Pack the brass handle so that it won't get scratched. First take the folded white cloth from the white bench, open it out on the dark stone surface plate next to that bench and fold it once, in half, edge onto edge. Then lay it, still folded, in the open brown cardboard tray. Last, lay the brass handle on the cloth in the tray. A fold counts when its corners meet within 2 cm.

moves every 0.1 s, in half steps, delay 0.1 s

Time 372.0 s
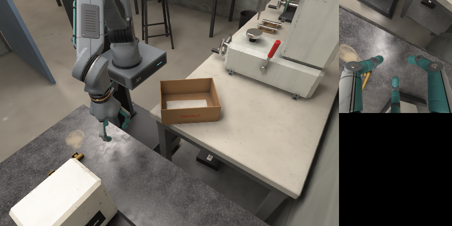C547 R444645367500600501576500435062t500461647i533519646m466520647e441548439

R385504415
R386512417
R388520420
R393524426
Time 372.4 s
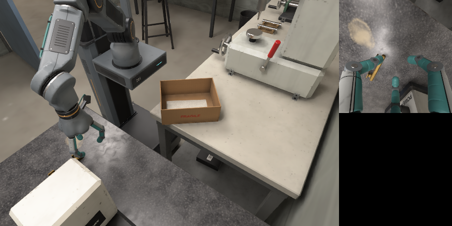C547 R425646353501600501577500437062t500461647i533519646m466520647e432559429

R407524436
R425522449
R453514469
hold
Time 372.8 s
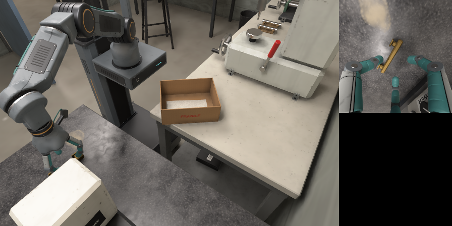C547 R410651342501600501577500437062t500461647i533519646m466520647e423573419

R493500495
hold
hold
R500498502500498500500
hold
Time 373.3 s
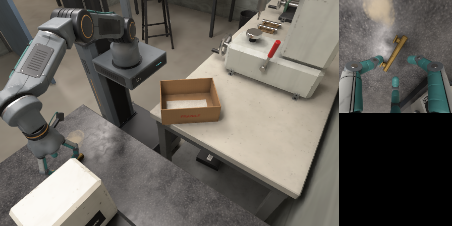C547 R408651341500600500577500437062t500461647i533519646m466520647e422577417

hold
hold
R501522504
R501544508
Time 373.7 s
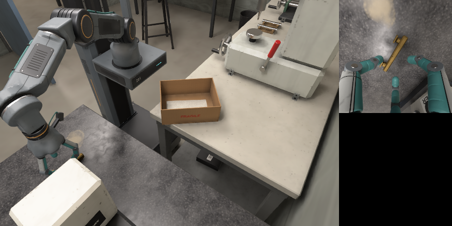C547 R408651341500600500578500437062t500461647i533519646m466520647e422577417

R501556508500498502500
R501552506
R501546504
R500538502498500500500
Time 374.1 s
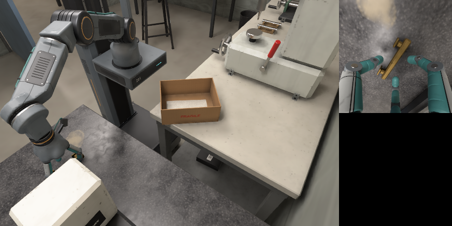C547 R408660342500600501579501438062t500461647i533519646m466520647e422578417

R502524502
hold
hold
hold
